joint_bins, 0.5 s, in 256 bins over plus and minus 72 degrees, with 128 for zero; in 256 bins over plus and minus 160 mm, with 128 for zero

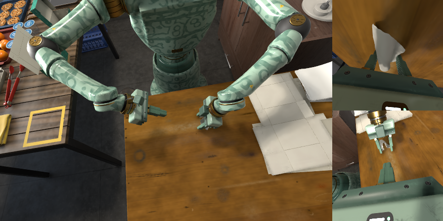R joints 110 53 -102 103 141 -48 -40, 562 -113 125, 10 77 -63, 99 -14 -1, 0. L joints 104 23 -103 82 126 -69 151, 575 31 15, -7 -40 -92, 99 -17 -1, 48. Torso joints 173. Camera 834 -72 713, -43 -4 -90, 13 99 -11

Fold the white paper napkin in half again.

128 128 128 128 128 128 128 0 127 129 129 128 128 129 127 104 128
